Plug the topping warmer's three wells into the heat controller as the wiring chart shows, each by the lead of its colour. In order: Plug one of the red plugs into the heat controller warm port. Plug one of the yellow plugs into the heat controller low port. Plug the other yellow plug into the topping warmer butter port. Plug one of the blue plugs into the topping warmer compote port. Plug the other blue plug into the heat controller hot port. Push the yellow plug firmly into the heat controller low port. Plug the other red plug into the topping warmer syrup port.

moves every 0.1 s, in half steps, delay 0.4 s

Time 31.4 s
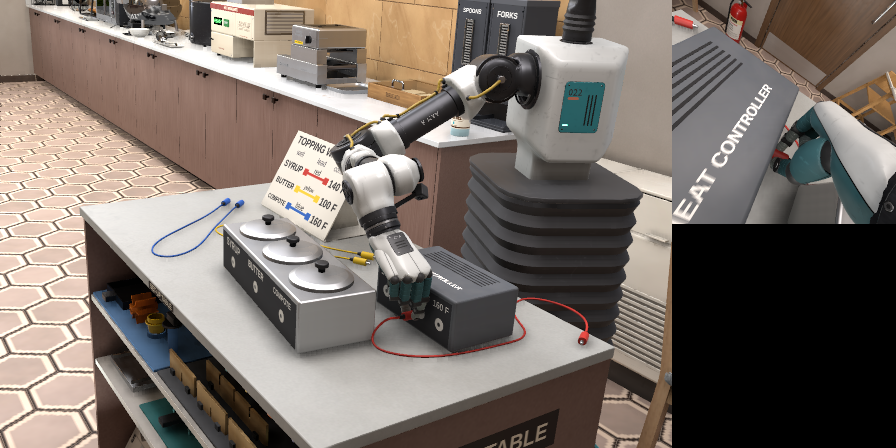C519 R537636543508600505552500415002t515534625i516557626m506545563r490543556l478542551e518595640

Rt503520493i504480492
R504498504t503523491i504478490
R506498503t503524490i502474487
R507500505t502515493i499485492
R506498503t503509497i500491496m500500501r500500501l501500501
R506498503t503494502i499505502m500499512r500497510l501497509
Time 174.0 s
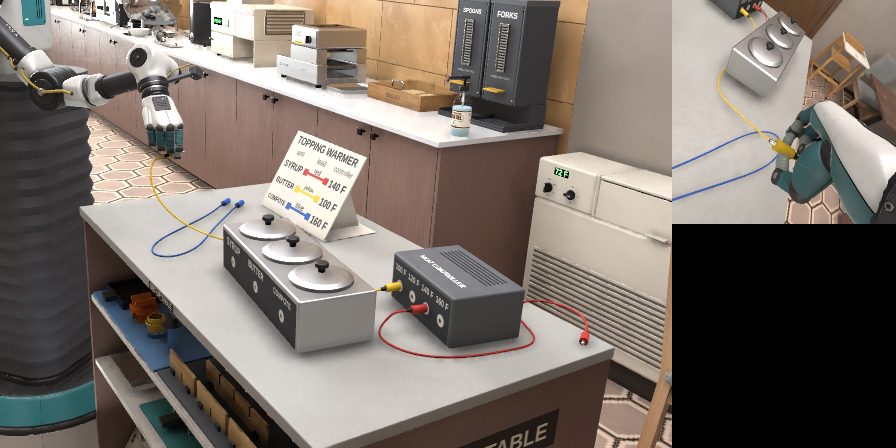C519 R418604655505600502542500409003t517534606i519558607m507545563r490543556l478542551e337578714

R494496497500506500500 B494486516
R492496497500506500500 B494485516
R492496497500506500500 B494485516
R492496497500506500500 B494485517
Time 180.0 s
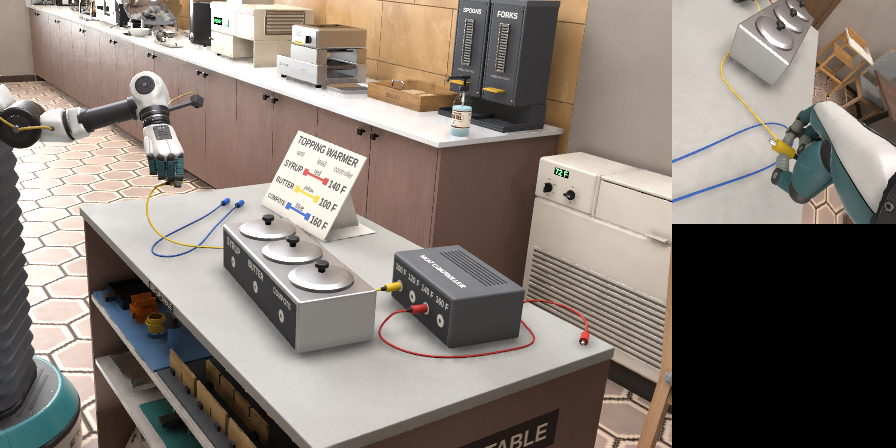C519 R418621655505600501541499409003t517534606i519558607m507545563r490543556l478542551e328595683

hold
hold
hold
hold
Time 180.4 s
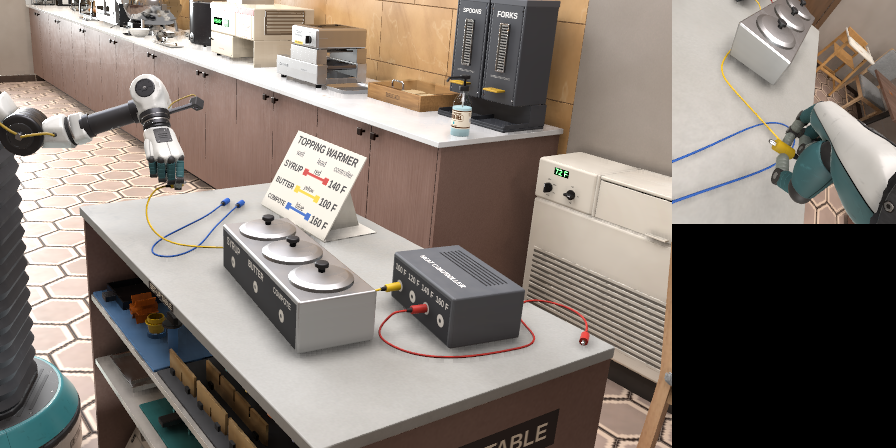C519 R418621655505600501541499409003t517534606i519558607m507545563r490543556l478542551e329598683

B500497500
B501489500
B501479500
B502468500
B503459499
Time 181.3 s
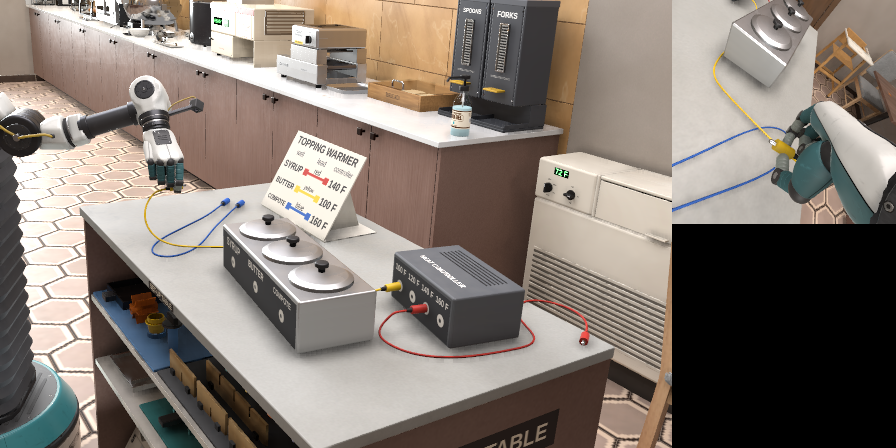C519 R419621648505600501541499409003t517534606i519558607m507545563r490543556l478542551e330598675

B504445499
B504450499
B503456499
B502463500
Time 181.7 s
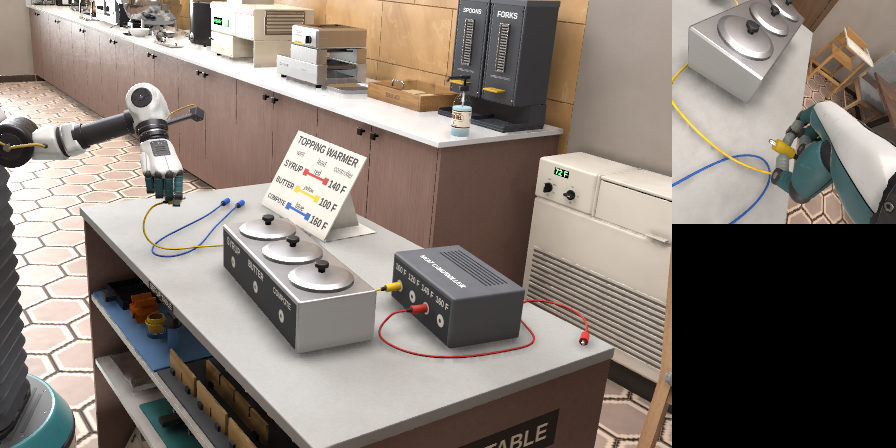C519 R422622625505600501541499409003t517534606i519558607m507545563r490543556l478542551e333598654

B502474500
B501484500
hold
hold
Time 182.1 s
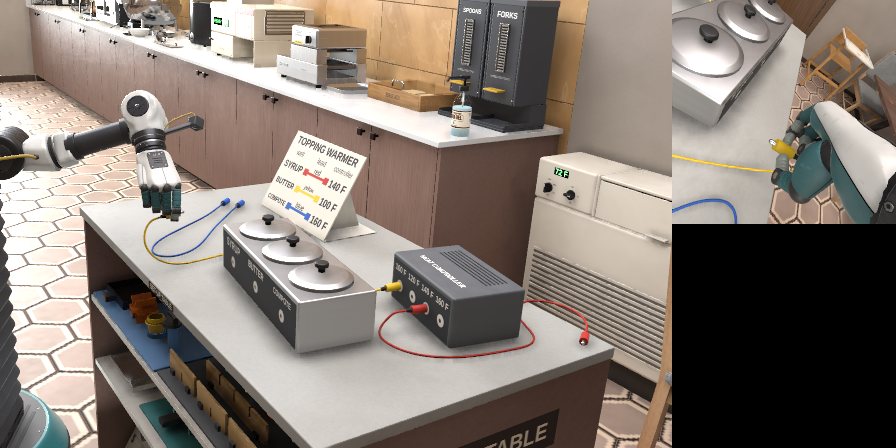C519 R425622604504600502541500409003t517534606i519558607m507545563r490543556l478542551e336598633

hold
hold
hold
hold
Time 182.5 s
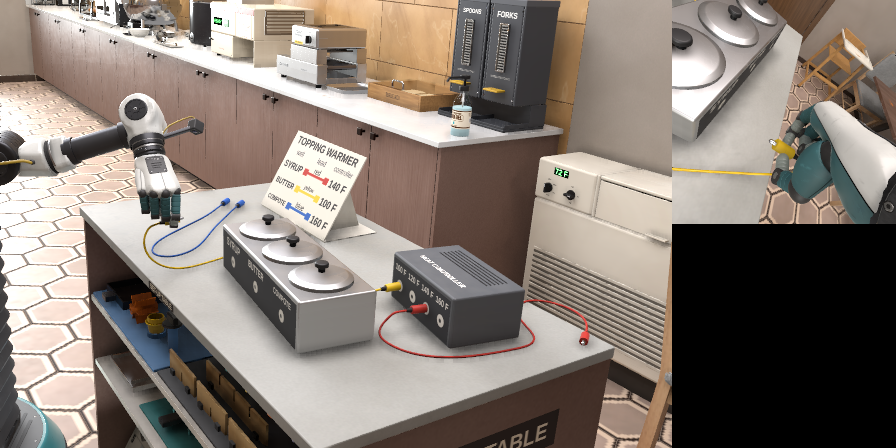C519 R426622596505600502541500409003t517534606i519558607m507545563r490543556l478542551e337598626

hold
hold
hold
hold
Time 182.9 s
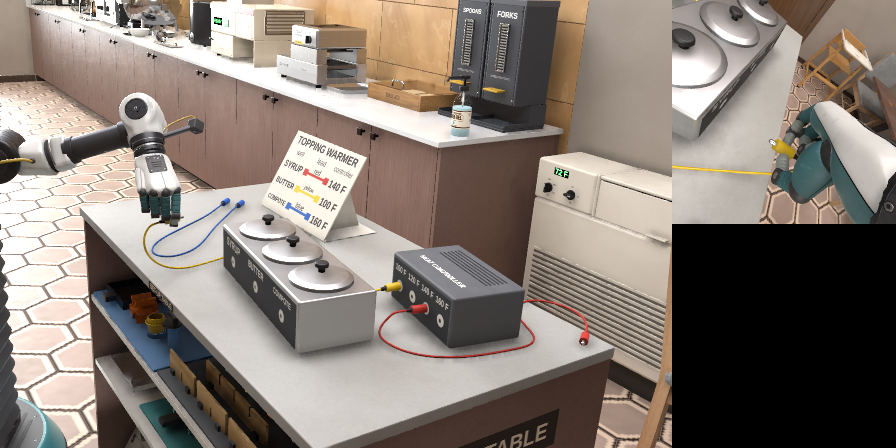C519 R426622597505600501541499409003t517534606i519558607m507545563r490543556l478542551e337598626

hold
hold
hold
hold
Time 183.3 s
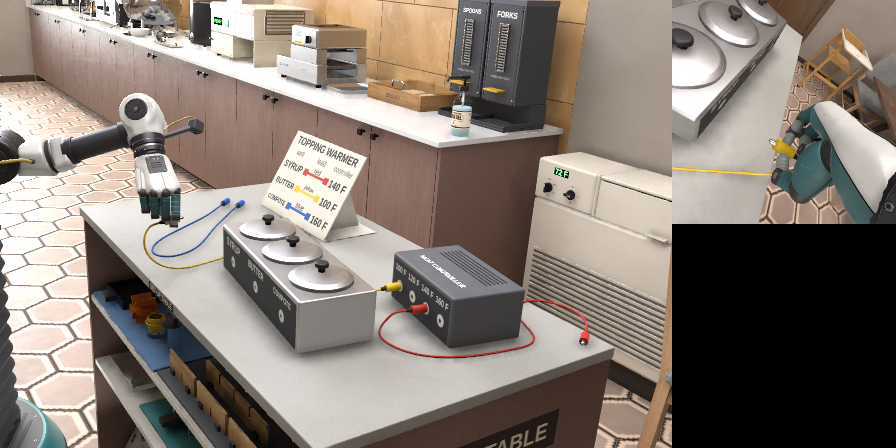C519 R426622597505600501541499409003t517534606i519558607m507545563r490543556l478542551e337598626

B504494500
B511482501
B519469502
B526458503
B530452504
B531450504
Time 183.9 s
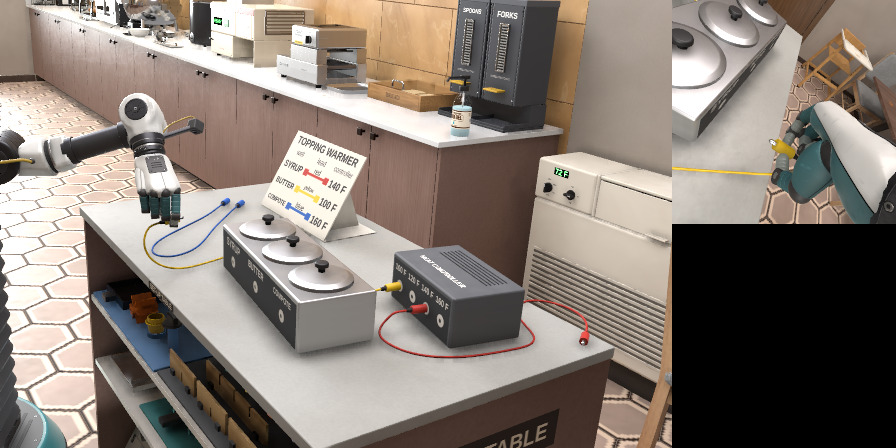C519 R426621597505600501541499409003t517534606i519558607m507545563r490543556l478542551e337598625

B528455503
B524463503
B516474502
B507488501
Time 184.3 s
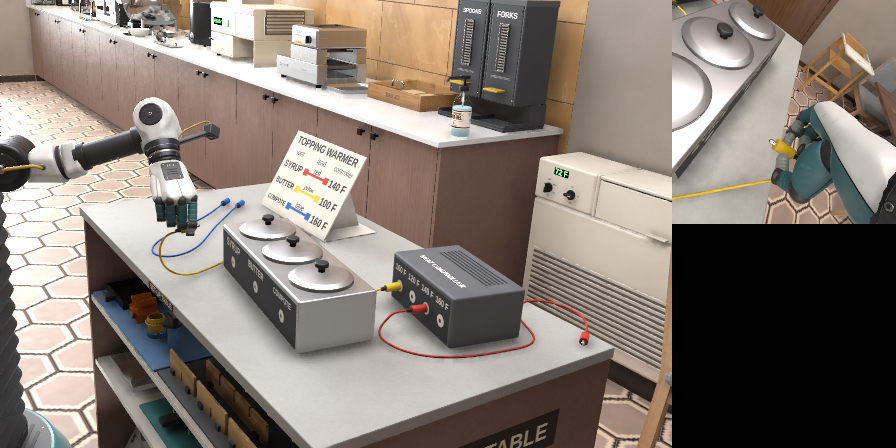C519 R438622582505600501541499409003t517534606i519558607m507545563r490543556l478542551e349598610

hold
hold
hold
hold
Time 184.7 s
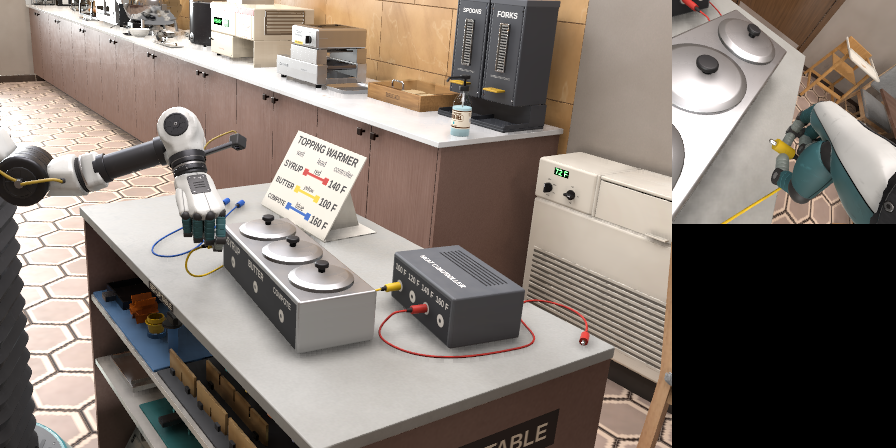C519 R451622568504600502542500409003t517534606i519558607m507545563r490543556l478542551e360598597

hold
hold
hold
hold
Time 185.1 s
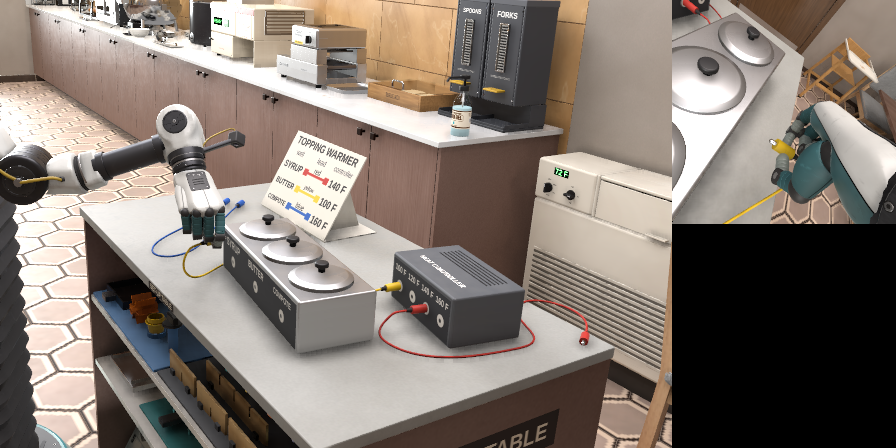C519 R450621570505600501542499409003t517534606i519558607m507545563r490543556l478542551e361598596

hold
hold
R498498500
R498510500e502512498
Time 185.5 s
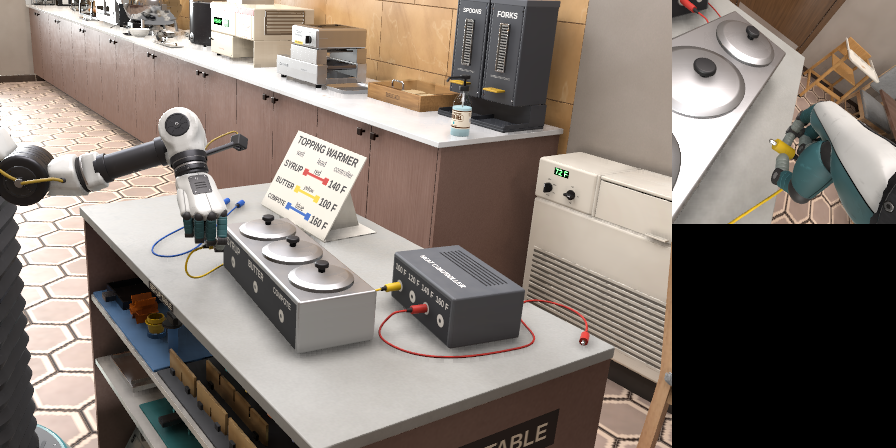C519 R451622568505600502542499409003t517534606i519558607m507545563r490543556l478542551e361598596

R498528502e502532498
R496546502e502548500
R498548502e502552500
R498540502e504548498
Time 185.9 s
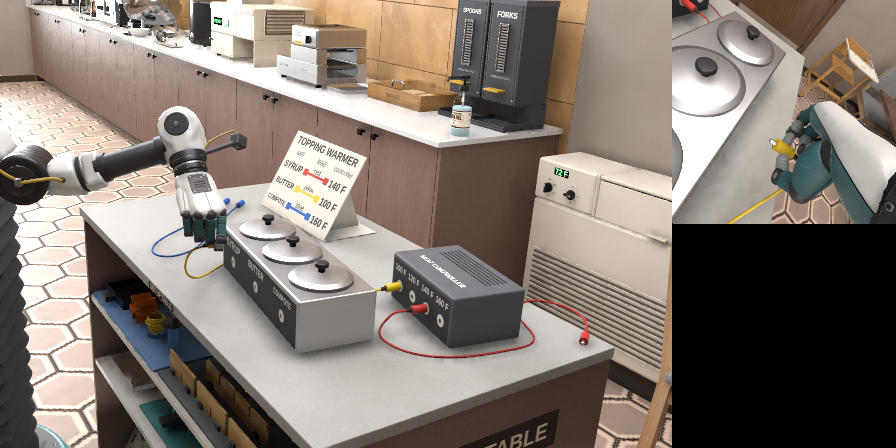C519 R450622568505600501542499409003t517534606i519558607m507545563r490543556l478542551e361598596

R498526502e506544499
hold
hold
hold
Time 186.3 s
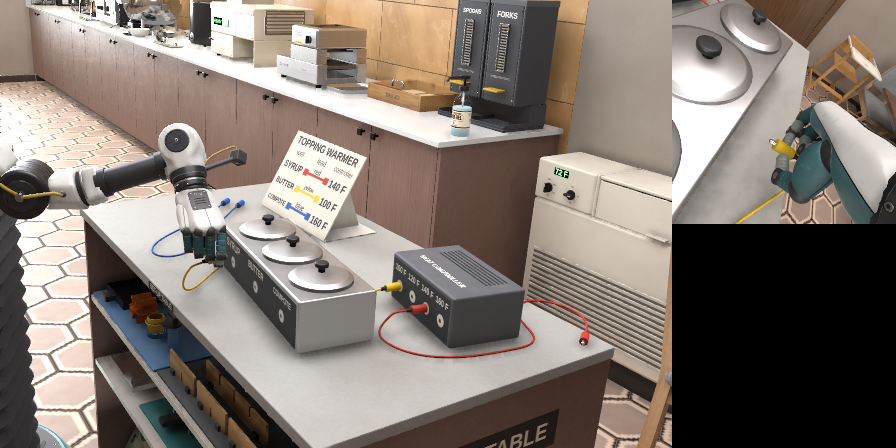C519 R450631568504600501542499409003t517534606i519558607m507545563r490543556l478542551e361606596

hold
hold
hold
R511508493498502502500
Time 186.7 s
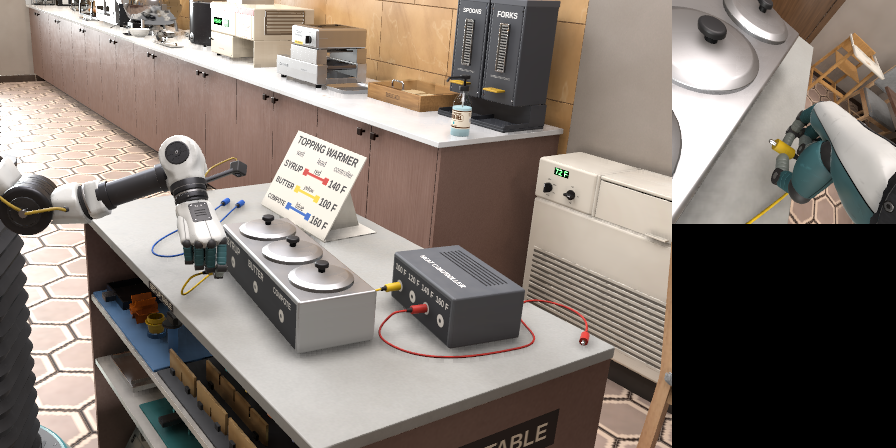C519 R450634568505600501542499409003t517534606i519558607m507545563r490543556l478542551e361612596

R523518486498504504500
R528522483499506506500
R525520487499506506500
R523516490497506506500
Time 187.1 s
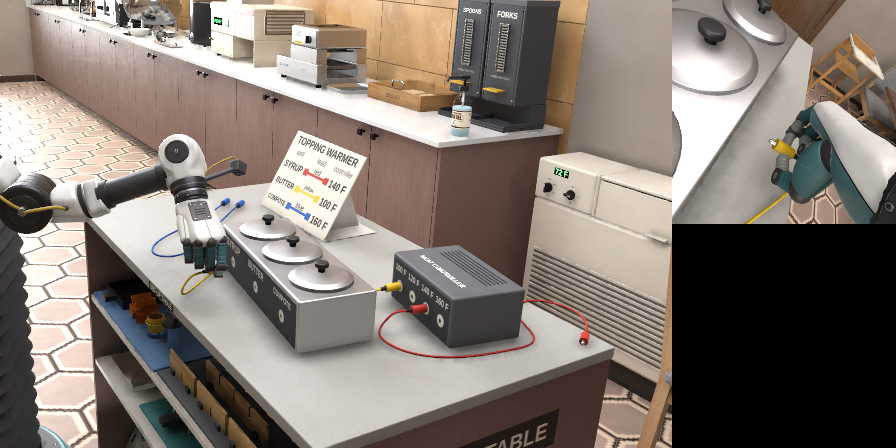C519 R450634568505600501542499409003t517534606i519558607m507545563r490543556l478542551e361612596

R521512492497506506500
R517506492
R513504493
R512502497
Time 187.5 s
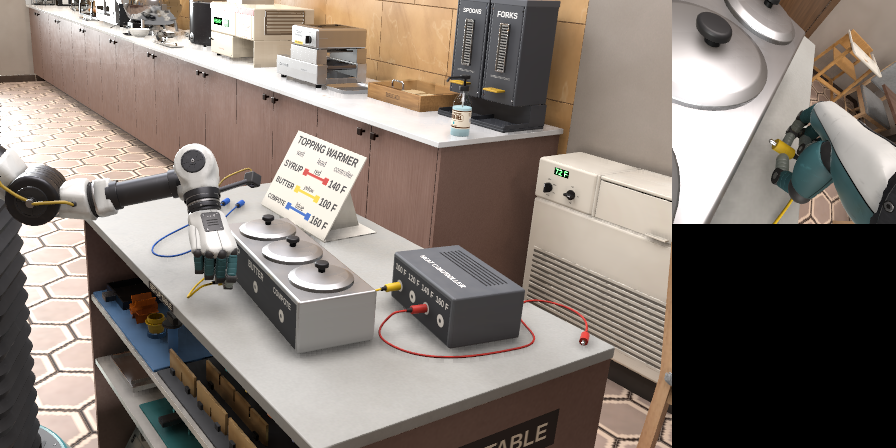C519 R455639565500600500539500408003t517534606i519558607m507545563r490543556l478542551e366606594

R510498499
R506496501
R500496502
hold
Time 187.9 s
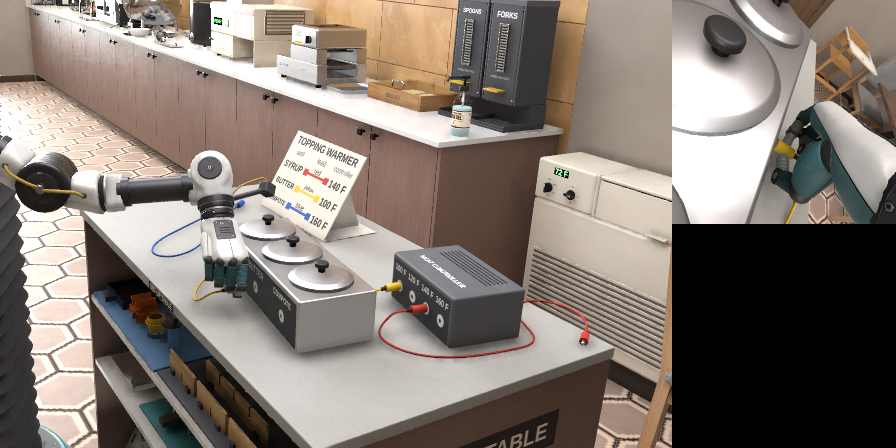C519 R460641563497600499536500407003t517534606i519558607m507545563r490543556l478542551e371600594

hold
hold
R498496504
R501496506
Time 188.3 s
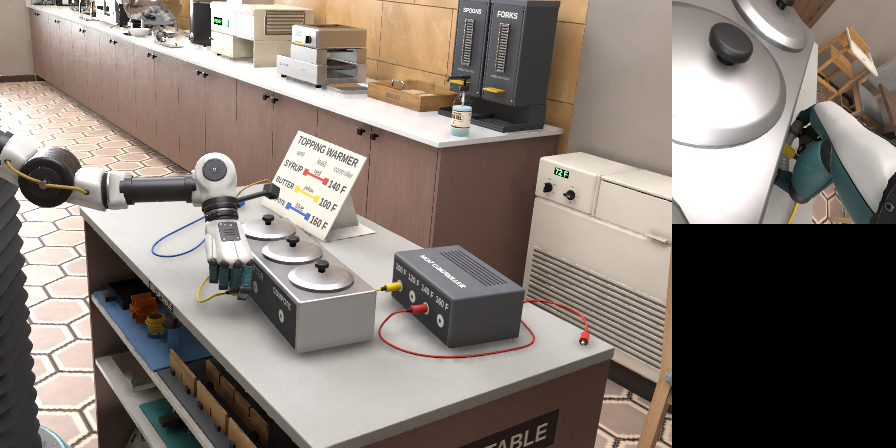C519 R461642563497600499537500407003t517534606i519558607m507545563r490543556l478542551e373598594

hold
R500496504
R500494504
R500494504
hold
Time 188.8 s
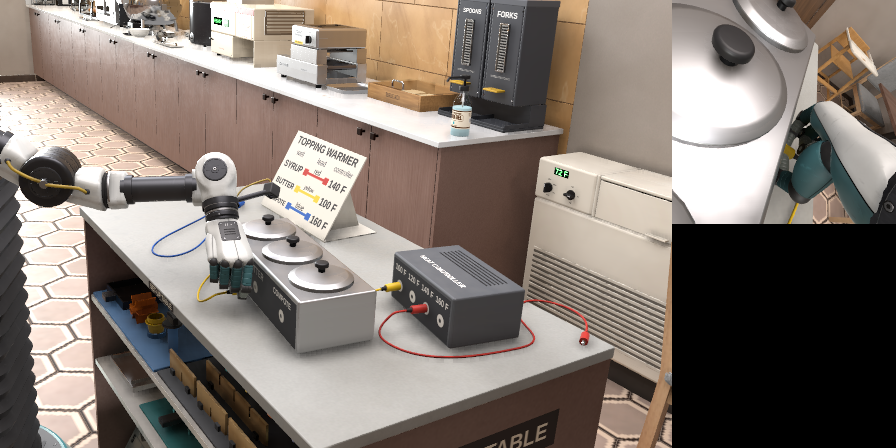C519 R462642563497600499537500407003t517534606i519558607m507545563r490543556l478542551e373598594

hold
hold
R498496502
R500496502
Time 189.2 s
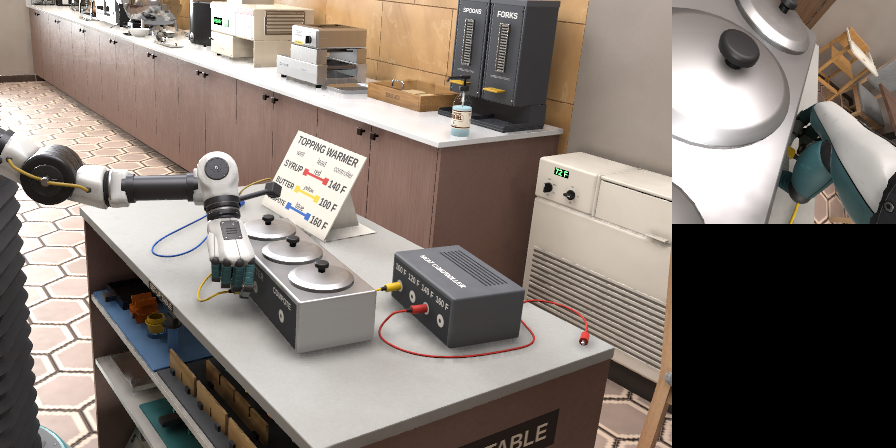C519 R462642564498600499537500407003t517534606i519558607m507545563r490543556l478542551e373597594

hold
R500496502
R502496502
hold
R500494504
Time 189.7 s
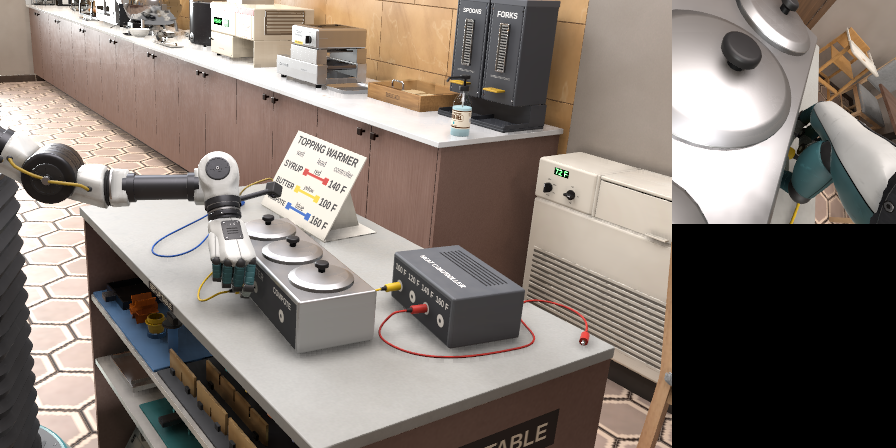C519 R463642564497600499537500407003t517534606i519558607m507545563r490543556l478542551e374596594

hold
hold
R498496502
hold
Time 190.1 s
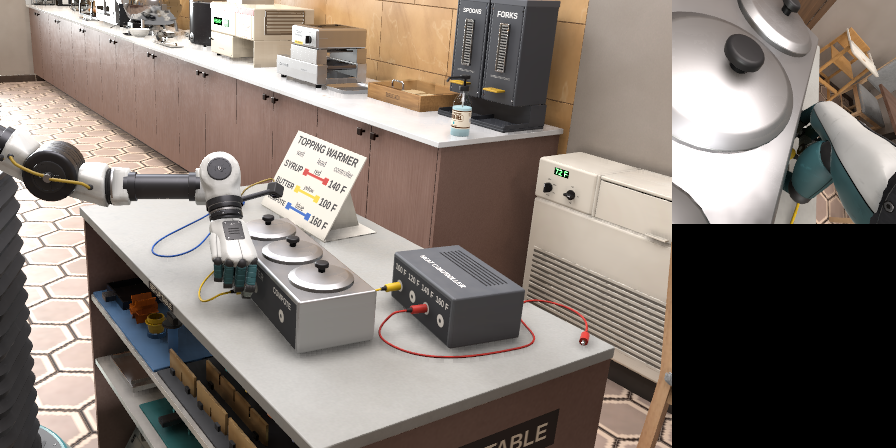C519 R463642564497600499537500407003t517534606i519558607m507545563r490543556l478542551e374595594

R500496502i501494497
R500496502502500496500
R500494502503500494500
R500496502503500492500
R502494504503500492500
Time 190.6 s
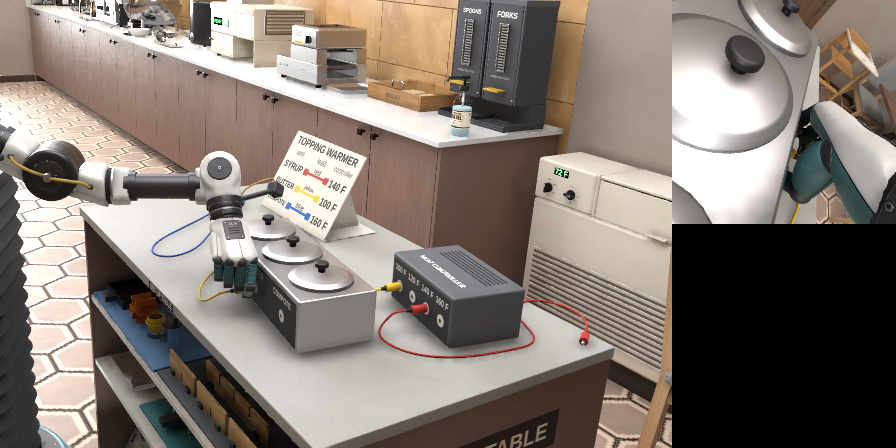C519 R463642564498600499537500407003t517534606i518558608m507545563r490543556l478542551e374595594

R503496506503500492500
R505494506503500492500
R505494506503500492500
R505494506503498492500
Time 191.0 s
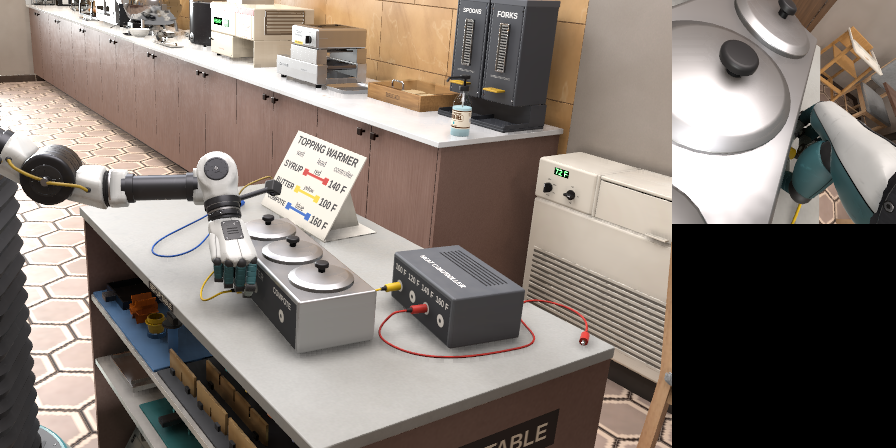C519 R464642564502600501537500407003t516534606i518558608m507545563r490543556l478542551e373597594

R505496506501498494500
R505496506501500494500
R507496505501500494500
hold
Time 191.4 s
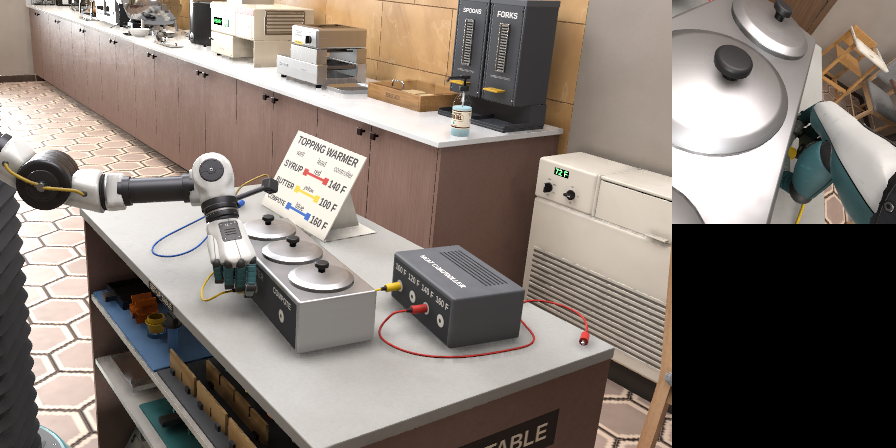C519 R464641564507600503536500407003t516534606i518558608m507545563r490543556l478542551e372599594

R503496506502500498500
hold
hold
Rt502506498i501493496
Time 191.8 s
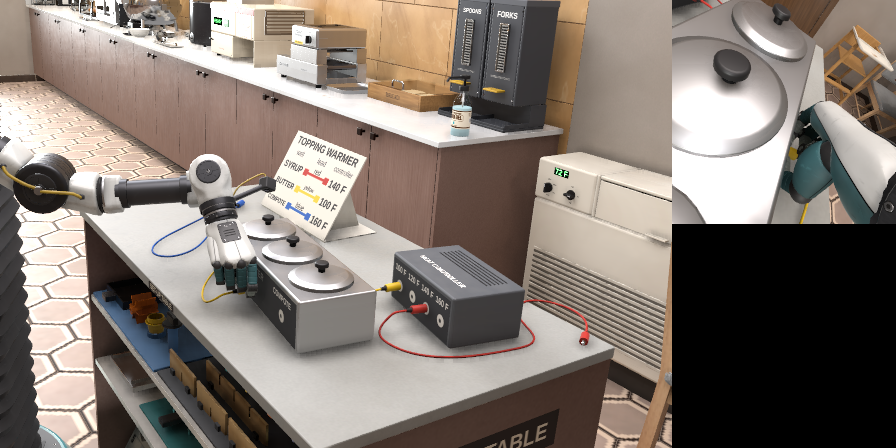C519 R466641565511599504537500407002t516534606i518558607m507545563r490543556l478542551e371601593

Rt502507498i501492496
R500494504500500498500i502492496
R501494506502500496500
Rt502508497
R501494506502498496500
hold
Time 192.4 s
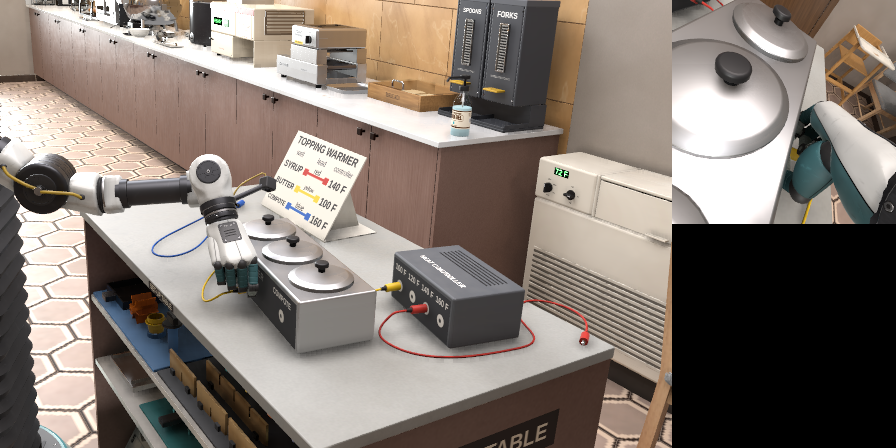C519 R466642565512599505537500407001t516535605i519557607m507545563r490543556l478542551e371601593

hold
hold
R499496506t501503499i500495498
R496496504t501500500i500499500
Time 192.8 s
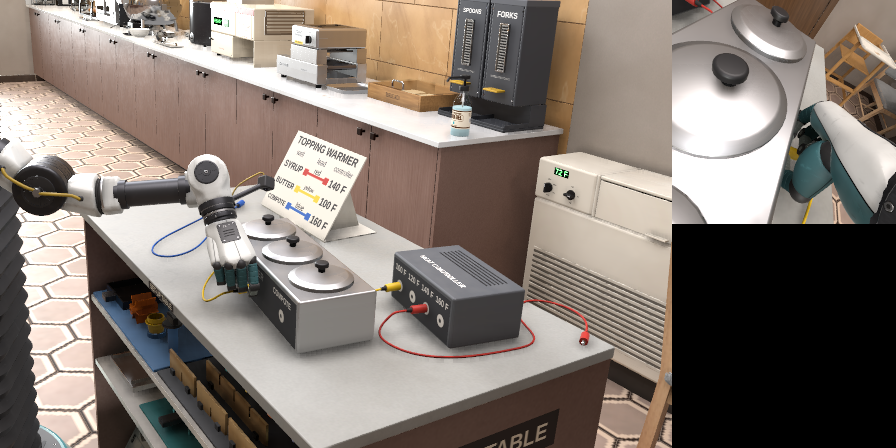C519 R466641565514599506537500407000t516536606i520557607m507545563r490543556l478542551e370602593

Rt500498500i500502500
R496496502t500496500i500504499
R492498499498500502500t500494500i500507499m500499503r500499502l500499501
R485498495497498506500t501495501i499506500m500499506r500498505l501498505
R483498494497496506500t501498500m500500506r500499504l500499503
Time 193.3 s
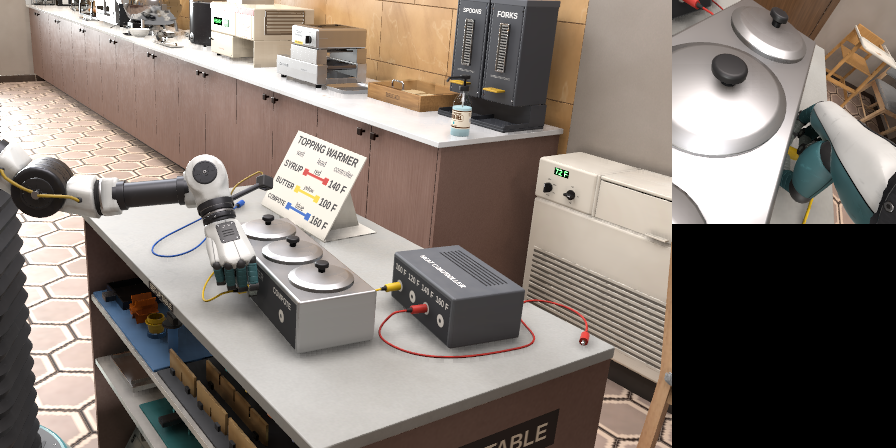C519 R466641565515599506537500407001t516535606i519558608m507545563r490543556l478542551e369603593

R483496494497496506500i499500500m500500506r500497504l501499505
R483498494497496506500m500500505r500498504l501499504
R483498494497496508500
R483500494497498508500m500500502r500500502l500499502
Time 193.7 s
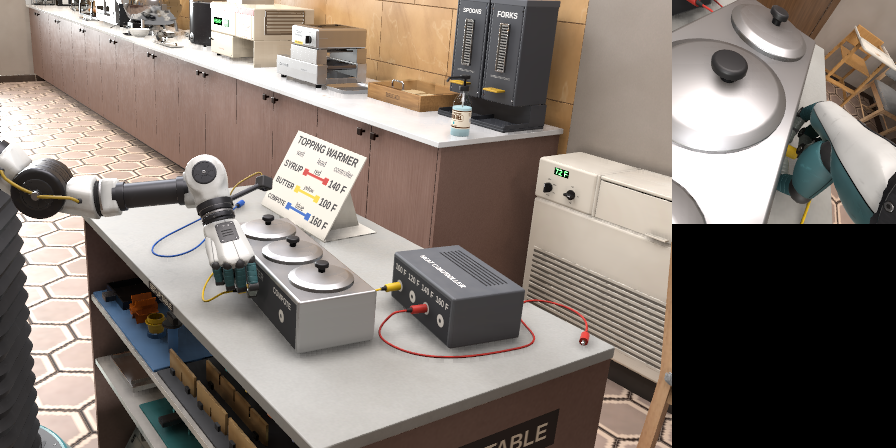C519 R465641565513599505538500407010t516529606i519565607m507544566r490542558l478541553e369603593

R485498493497498506500r500500502
R489498495496498504500l500500501
Rr500501501
hold
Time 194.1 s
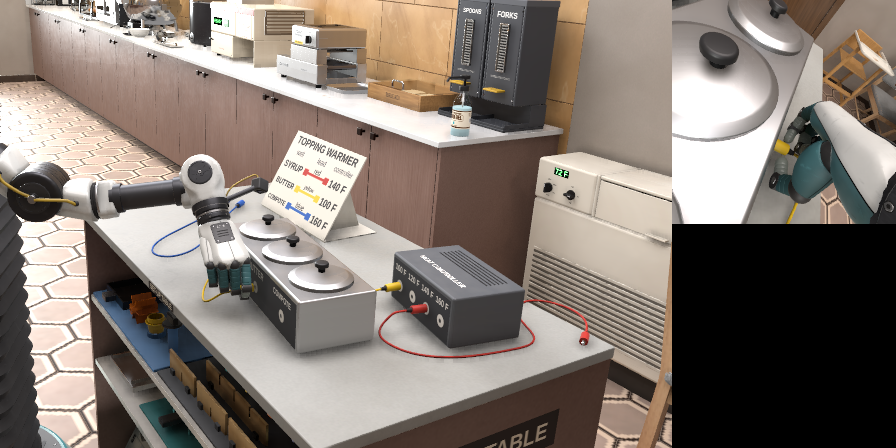C519 R462642563508600504540500408010t517529606i518565608m507544573r490540564l479539558e368605592

hold
hold
hold
R498494504
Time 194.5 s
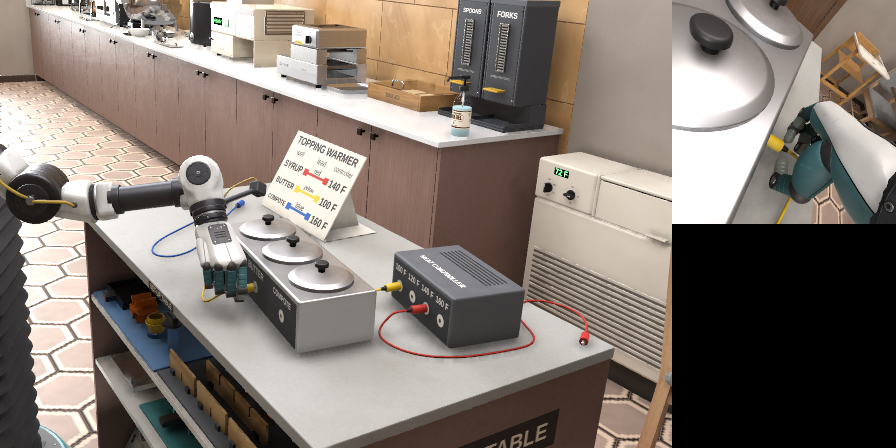C519 R460642562504600502541500409010t517529606i518565608m506544574r490540566l478539560e367605592

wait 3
R496496500t500505500i500495500
hold
Ri500495500
Ri500495500
Rt500501500i500495500
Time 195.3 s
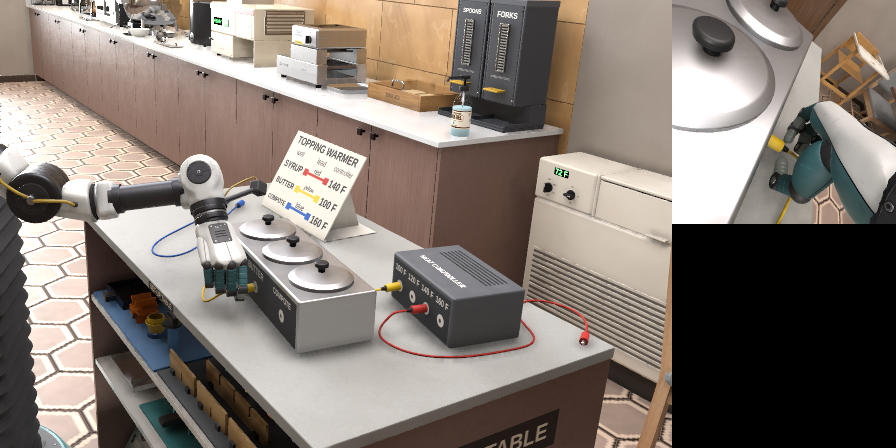C519 R460642562504600502541500409010t517529606i518565608m507544574r490540566l479539560e367605592

Rt500502500i500495500
Rt500503500i500495500
Rt500503500i500495500
Rt500499500i500499499
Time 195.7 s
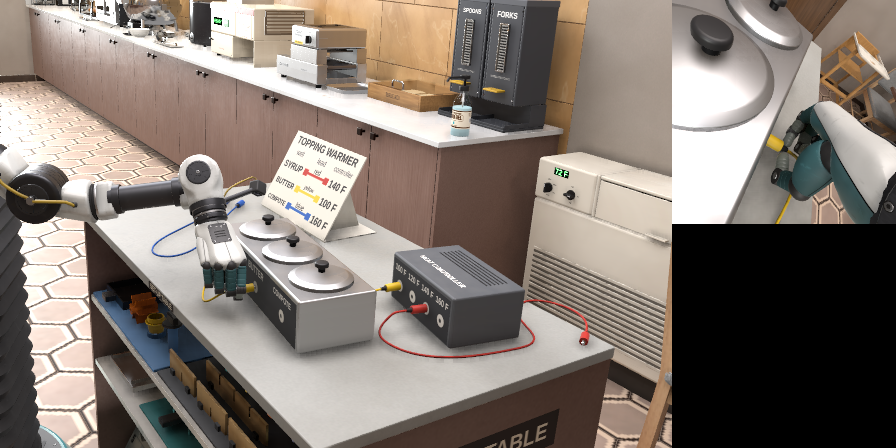C519 R460642562504600502541500409002t517534606i518558608m507544574r490540566l479539560e367605592

R500496504t501502498i501496497m500500499r500500499l500500499
R509496507502500498500t501505497i501494496m500500497r500500497l501500497
R515496509502500496500
R517494510502500496500i501495498m500500497r500500497l501501497
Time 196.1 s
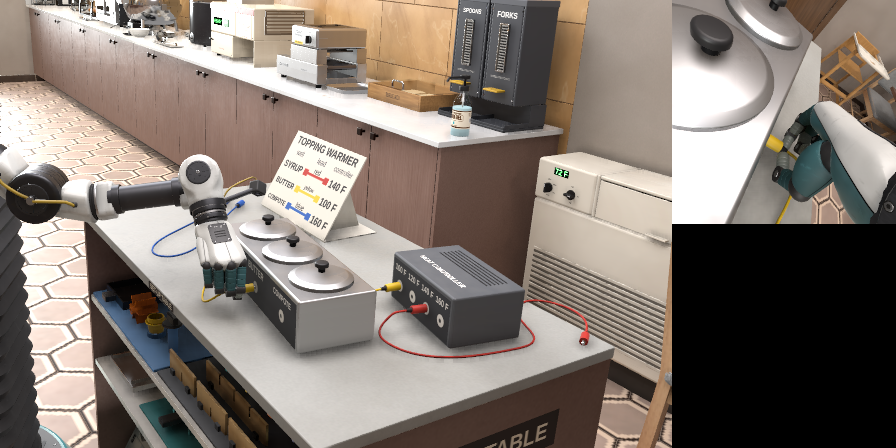C519 R460642562504600502541500409000t517536607i519554609m507544574r490540566l479539560e367605592

R517494512m500500497r500500497l501500498
Rm500500497l500500498
Rm500500497r500500497l500500498
hold
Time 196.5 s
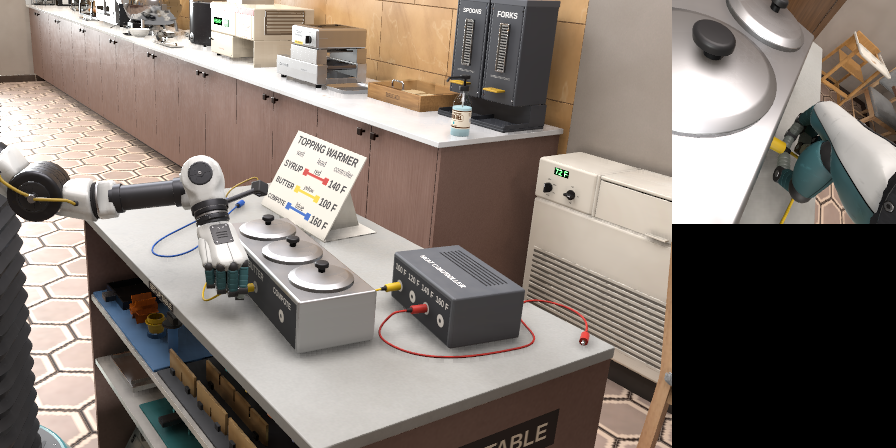C519 R461642562505600502541500409000t516536606i519553608m507544571r490540563l479539557e368604592

Rm500500497r500501497l500501498
hold
Rm500500497l500501498
R507492509500498498500
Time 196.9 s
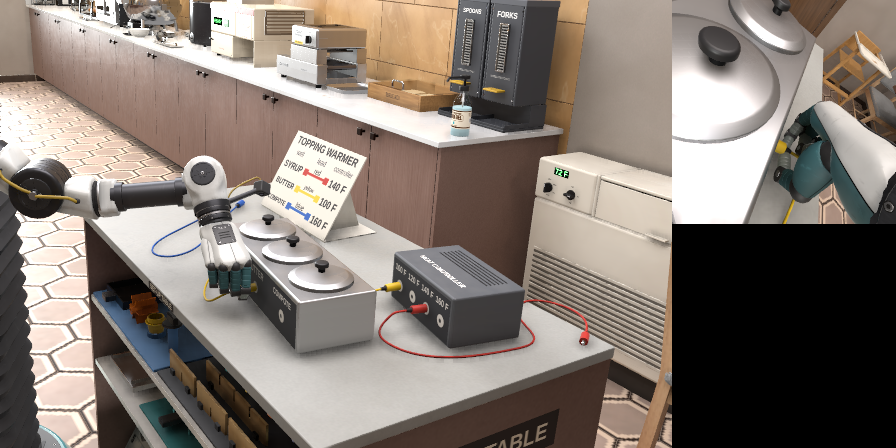C519 R462642563506600503541500409000t516537606i519553609m507544567r490540560l479540554e369603592

R507492511m500501498r500501499l500501499
R507492513
hold
R507492513r499501499
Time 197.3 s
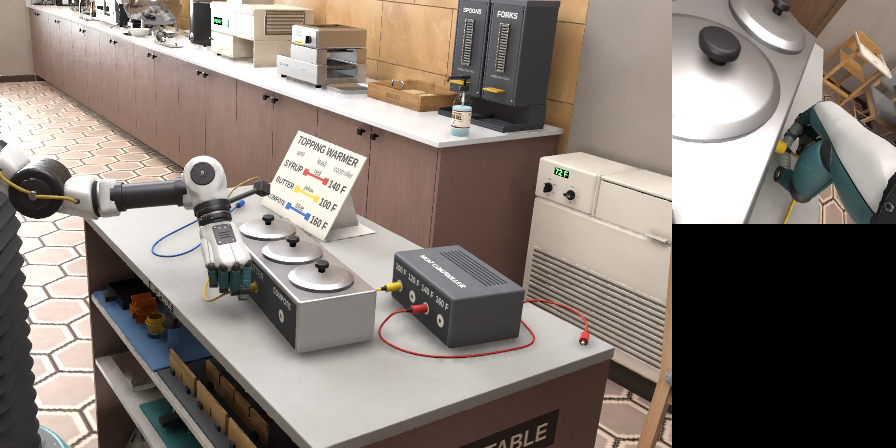C519 R462642563506600503541500409000t516537606i519553609m507544564r490541557l479541552e369603592

hold
hold
hold
R503492510
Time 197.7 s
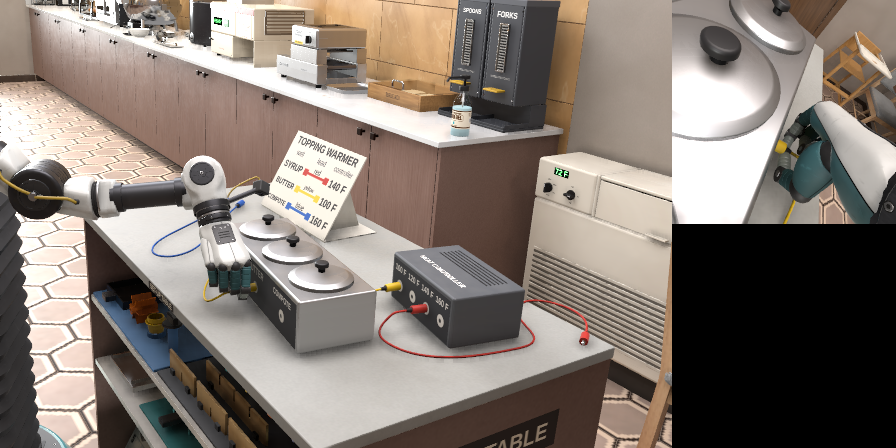C519 R462642563507600503541500409000t516537606i519554609m507545563r490542557l478542551e369603592

R499490506
R494492505
R492494503
R492494503
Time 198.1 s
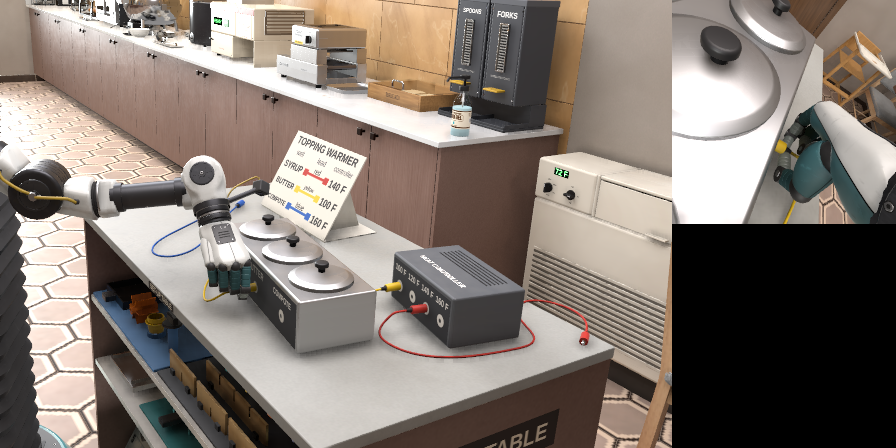C519 R462642563507600503541500409000t516537606i519554609m507545563r490542556l478542551e369603592

hold
Rt500503499i501496497m500500501
Rt500502500i501497498m500499502r500500502l501499501
Rm500499503r500499503l501499502
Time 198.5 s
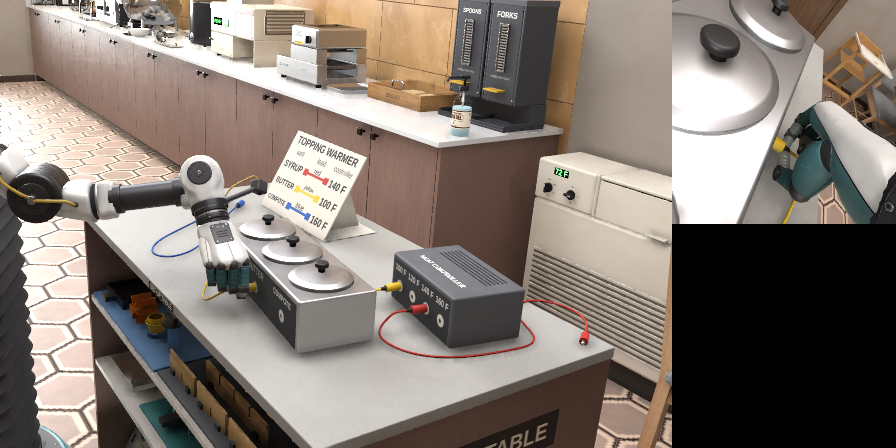C519 R461642563507600503541500409000t518537605i519553609m507545563r490542556l478542551e368605592

Rt500501500i500498499m500499503r500500502
R494490501t499496500i499505499m500500505r500499504
R492484501t499491501i498512499m499499507r500500504l501499506
R492474499t499490501i498513499m499500506r500499503l500499505
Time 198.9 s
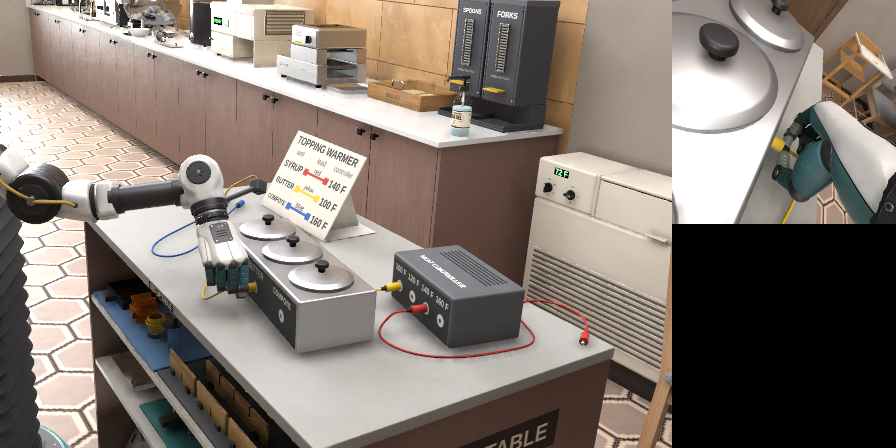C519 R461642563507600503541500409000t518537606i519553609m507544564r490542557l479541552e367606592

R494466499t500492501m500500505r500500502l500499504
R496454498t500496500r500500502l500500502
R494444501r500500502
R494438499500498500500r500500502l500500501
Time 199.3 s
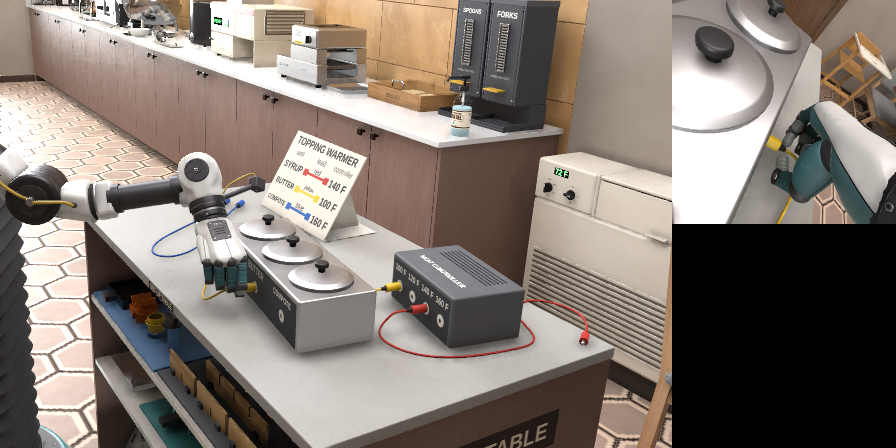C519 R460640563507600503541500409006t517531607i518562608m506543571r490541562l479540556e367606592

R492436499500496500500
R494432499500494502500r500499501
R494424501500494502500r500499501
R496418504500494502500
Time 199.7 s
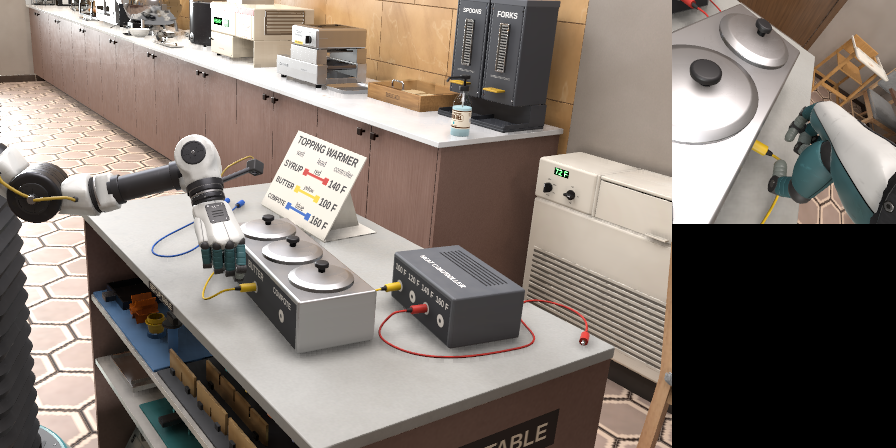C519 R459631563507600503542500409015t517526607i517568608m507543574r490541564l479540559e368605592

R495432507
R496462504498498500500
hold
hold
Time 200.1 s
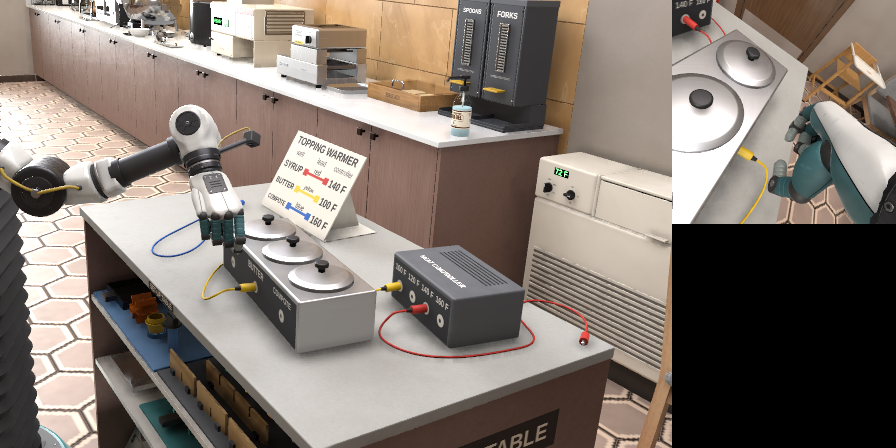C519 R458617562506600503545500411015t517526607i517568608m507543574r490540566l479539560e370602591

R498496502
B500500501
B499505507
B497513519
